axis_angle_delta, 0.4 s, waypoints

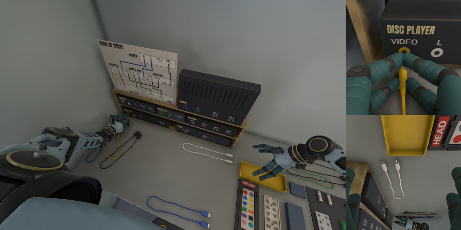R 515 -193 922, -4 50 -87, -100 -8 0, 112, tips 19 -66 131, 19 66 131, -19 66 131, -19 -66 131. L 514 556 827, 95 11 -31, 11 -99 0, 0, tips 19 4 129, 19 -5 131, -19 -11 131, -19 10 131. Base. Head 26 49. Camera 123 33 1521, 59 29 -75, 43 -90 0

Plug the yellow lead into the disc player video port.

right position: 0.1 0.1 0.0; rotation: -0.43 -0.90 -0.01 0.1; index: 0.0 0.0 0.0; ring: 0.0 0.0 0.0
left position: -0.4 -0.2 0.5; rotation: -0.14 0.99 -0.03 0.1; thumb: 0.0 -2.2 -1.4; index: 0.0 3.5 -2.8; middle: 0.0 3.9 -2.8; ring: 0.0 -3.8 -2.8
base: 0.0 0.0 0.0
head: -0.1 0.0
